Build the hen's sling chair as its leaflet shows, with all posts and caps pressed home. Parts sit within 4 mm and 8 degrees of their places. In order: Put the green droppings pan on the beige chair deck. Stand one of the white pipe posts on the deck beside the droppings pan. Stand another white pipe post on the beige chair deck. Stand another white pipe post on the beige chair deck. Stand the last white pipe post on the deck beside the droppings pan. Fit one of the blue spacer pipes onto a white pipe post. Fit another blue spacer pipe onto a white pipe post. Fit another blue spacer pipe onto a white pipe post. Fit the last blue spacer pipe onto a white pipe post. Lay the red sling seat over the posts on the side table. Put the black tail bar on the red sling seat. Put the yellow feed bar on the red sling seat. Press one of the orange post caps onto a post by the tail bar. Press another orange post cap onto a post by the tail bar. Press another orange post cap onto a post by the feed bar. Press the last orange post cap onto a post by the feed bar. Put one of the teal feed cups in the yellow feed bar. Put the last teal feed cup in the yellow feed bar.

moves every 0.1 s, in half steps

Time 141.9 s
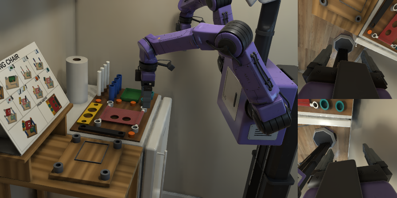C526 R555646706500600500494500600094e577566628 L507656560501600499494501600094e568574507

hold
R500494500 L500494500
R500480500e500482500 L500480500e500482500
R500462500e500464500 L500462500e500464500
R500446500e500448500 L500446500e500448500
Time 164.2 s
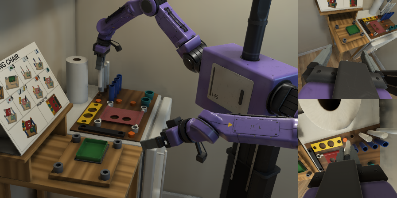C526 R450672678486599504525500597020e511576628 L515651487439558554567500574094e626605429

R540486357498480498500
R544494356498480498500
R546498356498480498500
R544496358498480500500
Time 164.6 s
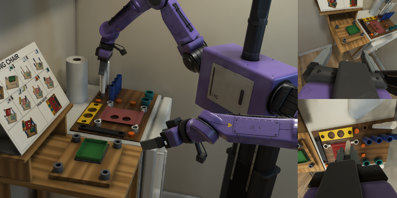C526 R457671656486599502515500599020e517566616 L515651487439558554567500574094e626605429

R542494355498480500500
R542496355498480500500
R544498356500480498500
R544502356500480498500e545474424
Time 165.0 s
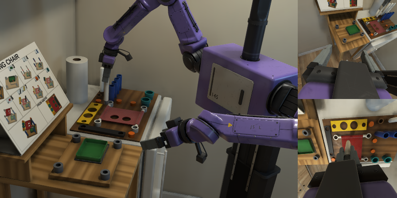C526 R463670634486599500505500600020e524560606 L515651487439558554567500574094e626605429

R544502356500480498500e547478424
R542502357498480500500e547482428
R542500357498480500500e550486435
R540498357498480500500
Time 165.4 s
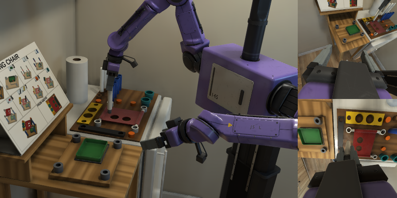C526 R469670613486599499494500600020e531556594 L515651487439558554567500574094e626605429

R540496355498480498500
R542494351498480498500
R544494352498480498500
R542494359500480500500
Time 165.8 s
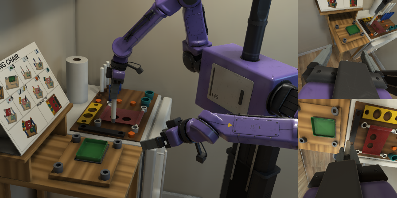C526 R475669590486599498484500599020e540555584 L515651487439558554567500574094e626605429

R538498373500482500500
R532504395498484500500
R526512416498488498500
R520522442
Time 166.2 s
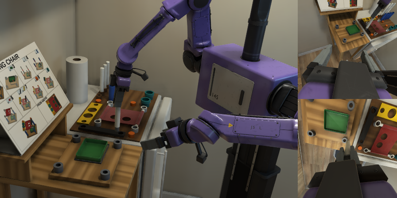C526 R480670574487599497476500597020e547556577 L515651486439558554567500574094e626605429

R512528463498494500500
R506534478
R501534488
R501534494
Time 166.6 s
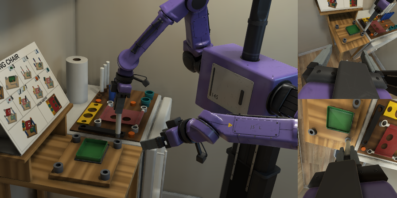C526 R481675570487599496474500597020e544557576 L515651487439558554567500574094e626605429

R500528496
hold
R500510500
hold
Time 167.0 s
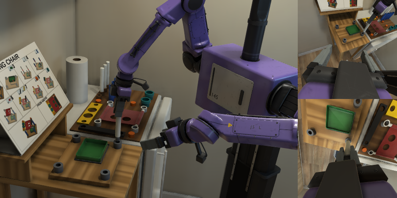C526 R481678570487599496474501597020e541558576 L515651487439558554567500574094e626605429

hold
hold
R500502500
R502506500
R502508500
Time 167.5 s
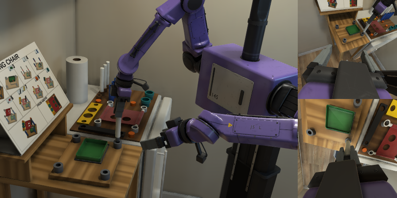C526 R481679570487599496474501597020e540558576 L515651487439558554567500574094e626605429

R504512500
R502512500
R502512500
R500512500
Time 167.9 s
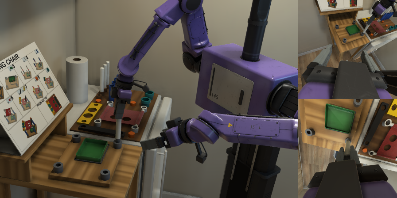C526 R481681570486599496475501597020e539559576 L515651487439558554567500574094e626605429

R500510500
R500508500
hold
hold
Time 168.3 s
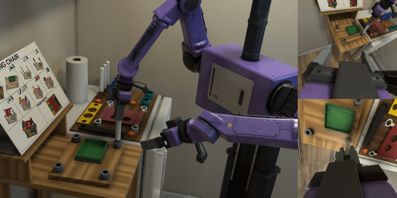C526 R481682570487599496474501597020e537559576 L515651487439558554567500574094e626605429

hold
R500504500
R500508500
R502512500
R502512500
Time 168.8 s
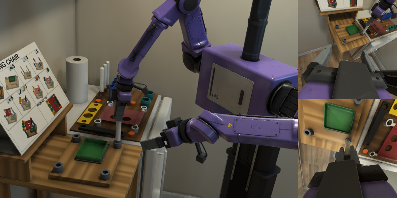C526 R481683570486599496474500597020e536559576 L515651487439558554567500574094e626605429

R500514500
R500514500500500498500
R500516500
R500516500
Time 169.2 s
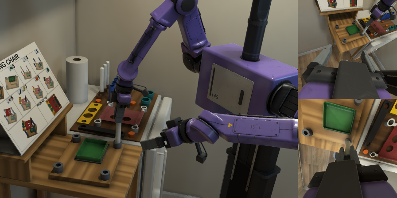C526 R481685570487599496475501597020e534560575 L515651487439558554567500574094e626605429

R500516500
R500518500
hold
hold
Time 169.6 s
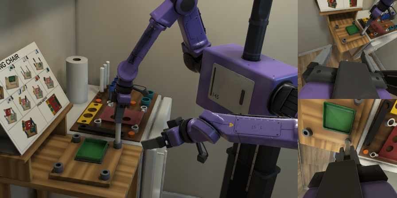C526 R481685570487599496475501597020e533561576 L515651487439558554567501574094e626605429

hold
R500514500
R500512500
R500508500
R500506500
R500504500
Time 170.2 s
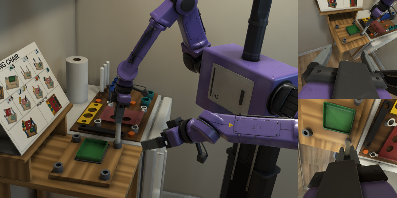C526 R481685570487599496475501597020e534561576 L515651487439558554567500574094e626605429

hold
hold
hold
R500504500500500500509e501502492
R500502500
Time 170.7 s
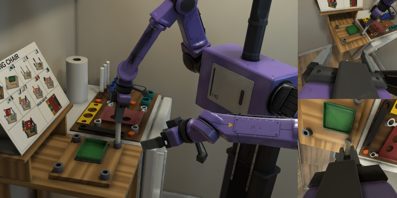C526 R481685570487599496475501597021e534561576 L515651487439558554567500574094e626605429

R500500500500500500509
R500496500500500500509
R500494498
R500494498500500500509
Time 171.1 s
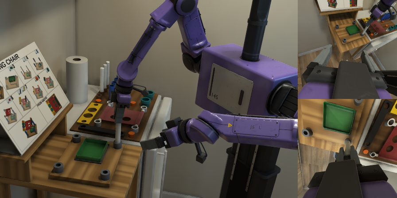C526 R481685570487599496475501597021e534561575 L515651487439558554567500574094e626605429

hold
hold
hold
hold
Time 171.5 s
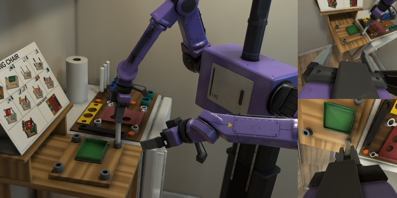C526 R481685570487599496475501597021e535561574 L515651487439558554567500574094e626605429

R500496500500500500525
hold
hold
hold
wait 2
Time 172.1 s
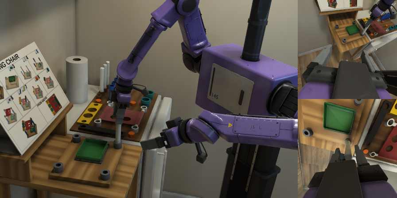C526 R481684570487599496475501597046e535560574 L515651487439558554567500574094e626605429

R502492500
R502482500
R498462500
R495448506
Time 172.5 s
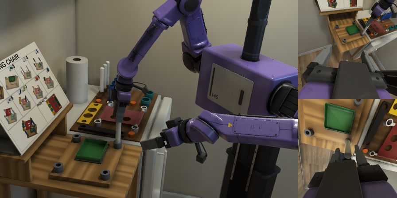C526 R481681570487599496475501597046e537560574 L515651487439558554567500574094e626605429

R490438525500504500500
R485438555500508500500
R479454592500514502500
R474474622500518502500
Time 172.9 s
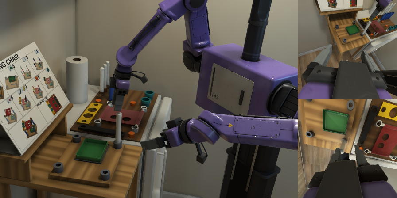C526 R479672578486599496479501598046e543557578 L515651486439558554567500574094e626605429

R471490638500522502500
R468498646500524502500
R466500647502524502500
R466504649502524502500e450506556
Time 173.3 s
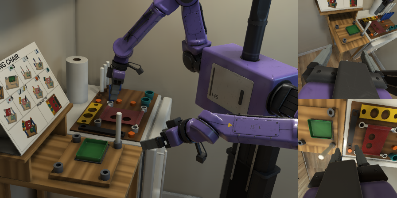C526 R474671600485599497491501600046e538555588 L515651487439558554567500574094e626605429

R463504651502524502500
R463506651502524502500
R461504651502524502500
R464504649502524502500
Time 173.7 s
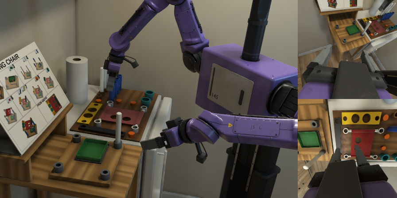C526 R468672623484599499503502600046e531557598 L515651487439558554567500574094e626605429

R464502649504524502500
R466500649504526502500
R466500649504526502500
R466500649502524502500
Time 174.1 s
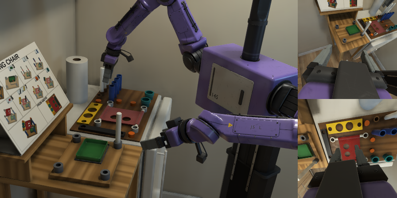C526 R463672645483599502516501599046e524560608 L515651487439558554567500574094e626605429

R463502651502524502500
R463502653502524504500
R465502655504524504500e457550568
R467500654504524504500
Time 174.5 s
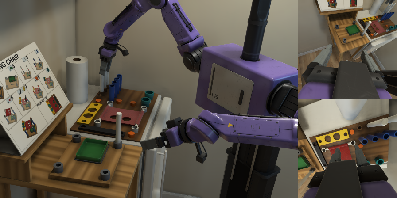C526 R457672669482598504529501596046e518566620 L515651487439558554567500574094e626605429

R470500650504524502500
R470500644502524502500
R471504634502522502500
R472510620502520502500
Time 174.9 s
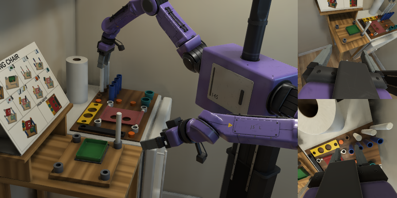C526 R453672690482598507540501592046e512576631 L515651487439558554567500574094e626605429

R477524592502516502500
R482538565
R489552533502506502500
R495558514
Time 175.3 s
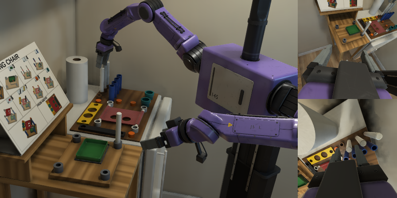C526 R450678701482598508545501589046e509585638 L515651487439558554567500574094e626605429

R498562504
R500560502
R500550502
R500538502
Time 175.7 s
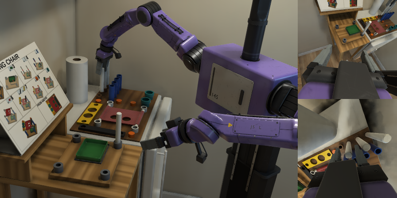C526 R450687701482598508546501589046e508590641 L515651487439558554567500574094e626605429

hold
R500510500
hold
hold
hold
